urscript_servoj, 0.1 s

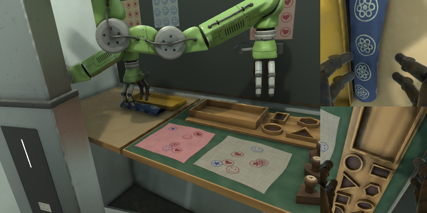R joints 70 1 64 47 121 146 48, 240 -639 147, 0 0 -100, 100 6 0, 126, tips 18 -74 147, 18 74 147, -18 74 147, -18 -74 147. L joints -53 3 18 93 118 150 153, 318 -124 52, 0 0 -100, -95 32 0, 68, tips 19 42 147, 18 -42 147, -18 -42 147, -18 42 147. Torso joints 718. Base. Camera -592 -600 398, 87 35 -35, 34 -94 -10
servoj([1.2233, 0.0173, 1.1221, 0.8168, 2.1130, 2.5529, 0.8339]) # right
rq_move(0) # right
set_thumb([0.018, -0.074, 0.147]) # right
set_index([0.018, 0.074, 0.147]) # right
set_middle([-0.018, 0.074, 0.147]) # right
set_ring([-0.018, -0.074, 0.147]) # right
servoj([-0.9316, 0.0542, 0.3139, 1.6205, 2.0640, 2.6182, 2.6729]) # left
rq_move(118) # left
set_thumb([0.019, 0.042, 0.147]) # left
set_index([0.018, -0.042, 0.147]) # left
set_middle([-0.018, -0.042, 0.147]) # left
set_ring([-0.018, 0.042, 0.147]) # left
set_torso([0.718])
set_base([0.000, 0.000, 0.0000])

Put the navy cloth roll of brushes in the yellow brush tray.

servoj([1.2231, 0.0182, 1.1214, 0.8163, 2.1131, 2.5526, 0.8343]) # right
servoj([-0.9337, 0.0756, 0.2797, 1.6141, 2.1003, 2.5738, 2.7113]) # left
rq_move(127) # left
set_thumb([0.019, 0.038, 0.147]) # left
set_index([0.018, -0.038, 0.147]) # left
set_middle([-0.018, -0.038, 0.147]) # left
set_ring([-0.018, 0.038, 0.147]) # left
set_base([0.000, 0.000, 0.0001])
